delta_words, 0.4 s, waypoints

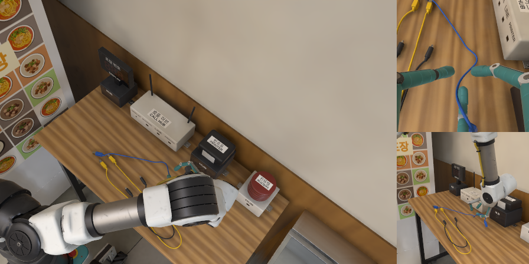R 38 1244 542, -50 70 51, 85 27 45, 27, tips 0 -20 200, 17 10 200, -17 10 199. Base. Camera 1335, 9 86 51, 99 -10 0

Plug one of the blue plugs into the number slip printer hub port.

R left 19 down 23 near 39 ccw 24 tipright 9 close 1t500500500i500500500m500501500
